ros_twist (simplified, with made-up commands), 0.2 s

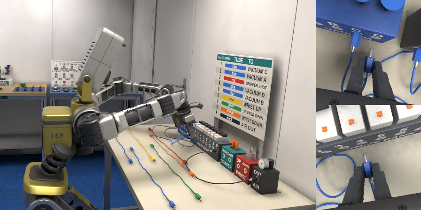R 575 66 73, 37 -1 -93, -2 -100 0, 15. L 575 256 71, 37 1 -93, 1 -100 0, 15. Base. Camera -87 -1348 521, 31 93 -19, 95 -31 6

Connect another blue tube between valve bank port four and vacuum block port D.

right_twist: {linear: {x: 0.033, y: 0.008, z: -0.051}, angular: {x: 0.00, y: 0.01, z: 0.06}}
right_gripper: {position: 0.011}
left_twist: {linear: {x: 0.032, y: -0.013, z: -0.051}, angular: {x: 0.01, y: 0.01, z: -0.06}}
left_gripper: {position: 0.011}
cmd_vel: {linear: {x: 0.000, y: 0.000}, angular: {z: 0.00}}
